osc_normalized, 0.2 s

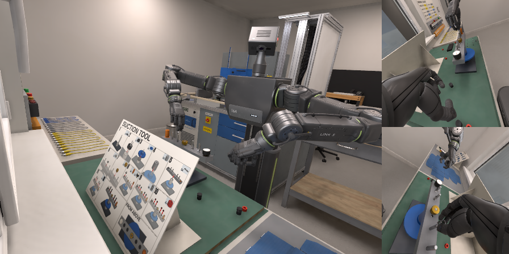R 439 -132 1020, 0 0 -100, 39 92 0, 7, tips 12 28 105, 20 47 105, 5 48 105, -8 34 53, -18 33 48. L 440 211 982, -21 -15 -96, -57 82 0, 17, tips 14 -19 90, 14 -60 92, 5 -37 62, -8 -34 55, -18 -33 50. Base. Camera 998 533 1273, -66 -70 -27, -74 67 8

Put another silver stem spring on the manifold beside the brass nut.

[0.008, 0.002, -0.028, 0.000, 0.000, 0.000, 1.00, 0.000, 0.000, 0.000, 0.000, 0.000, 0.000, 0.000, 0.000, 0.000, 0.000, 0.000, 0.000, 0.000, 0.000, 0.000, 0.000, 0.000, 0.000, 0.000, 0.000, 0.000, 0.57, 0.000, 0.000, 0.000, 0.000, 0.000, 0.000, 0.000, 0.000, 0.000, 0.000, 0.000, 0.000, 0.000, 0.000, 0.000, 0.000, 0.000, 0.000]
